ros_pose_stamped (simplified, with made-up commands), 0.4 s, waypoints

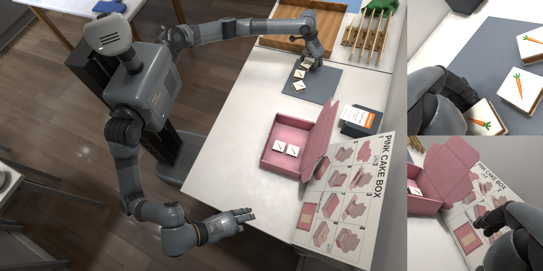R 511 -377 987, 28 19 -94, 77 53 34, 96, tips 16 -13 122, 29 106 124, 6 107 125, -13 40 67. L 660 472 835, -12 7 -99, -87 47 14, 45, tips 17 -15 123, 26 -76 125, 6 -76 125, -13 -42 57. Base. Camera 563 -433 1768, -28 37 -89, 93 32 -17
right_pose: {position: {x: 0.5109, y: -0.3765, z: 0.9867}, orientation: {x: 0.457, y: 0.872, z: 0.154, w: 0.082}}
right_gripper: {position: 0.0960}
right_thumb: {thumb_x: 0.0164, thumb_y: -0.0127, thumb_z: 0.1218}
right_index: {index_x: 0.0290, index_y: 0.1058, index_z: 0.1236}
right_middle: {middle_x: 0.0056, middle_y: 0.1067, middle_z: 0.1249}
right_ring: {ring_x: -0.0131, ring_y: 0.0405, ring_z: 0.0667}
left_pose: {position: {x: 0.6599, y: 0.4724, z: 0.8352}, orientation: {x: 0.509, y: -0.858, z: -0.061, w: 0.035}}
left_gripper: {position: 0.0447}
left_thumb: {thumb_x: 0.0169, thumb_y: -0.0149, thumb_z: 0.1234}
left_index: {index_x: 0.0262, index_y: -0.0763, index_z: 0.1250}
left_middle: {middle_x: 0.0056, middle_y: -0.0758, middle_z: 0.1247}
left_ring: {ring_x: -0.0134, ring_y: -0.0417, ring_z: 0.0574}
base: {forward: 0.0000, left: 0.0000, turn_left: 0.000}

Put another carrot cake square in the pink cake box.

right_pose: {position: {x: 0.5105, y: -0.3768, z: 0.9869}, orientation: {x: 0.457, y: 0.872, z: 0.154, w: 0.082}}
right_thumb: {thumb_x: 0.0165, thumb_y: -0.0130, thumb_z: 0.1223}
right_index: {index_x: 0.0289, index_y: 0.1057, index_z: 0.1237}
right_middle: {middle_x: 0.0056, middle_y: 0.1070, middle_z: 0.1248}
right_ring: {ring_x: -0.0131, ring_y: 0.0405, ring_z: 0.0666}
left_pose: {position: {x: 0.6556, y: 0.4064, z: 0.8855}, orientation: {x: 0.404, y: -0.912, z: -0.064, w: 0.028}}
left_gripper: {position: 0.0301}
left_thumb: {thumb_x: 0.0178, thumb_y: -0.0233, thumb_z: 0.1225}
left_index: {index_x: 0.0262, index_y: -0.0723, index_z: 0.1246}
left_middle: {middle_x: 0.0056, middle_y: -0.0708, middle_z: 0.1235}
left_ring: {ring_x: -0.0132, ring_y: -0.0412, ring_z: 0.0576}
base: {forward: 0.0001, left: 0.0000, turn_left: 0.000}
